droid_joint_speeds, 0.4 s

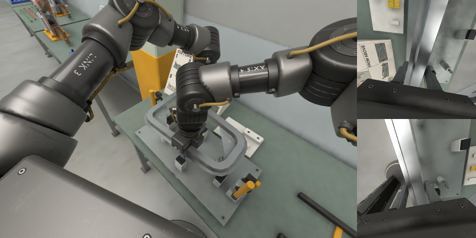R joints 104 -17 -105 97 -69 11 134, 382 100 231, 0 -1 -100, 94 -34 0, 43. L joints 107 5 -132 70 -56 29 -143, 628 139 226, 0 -1 -100, -86 51 0, 43. Torso joints 827. Base. Head 22 50. Camera 122 31 719, 60 24 -77, 38 -93 0

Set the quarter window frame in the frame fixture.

[-0.32, -0.10, -0.16, -0.20, 0.02, -0.24, 0.02, 0.70, -0.24, -0.07, -0.08, -0.13, 0.15, -0.12, -0.09, 0.70, 0.004, 0.000, 0.000, 0.000, 0.00, 0.00]
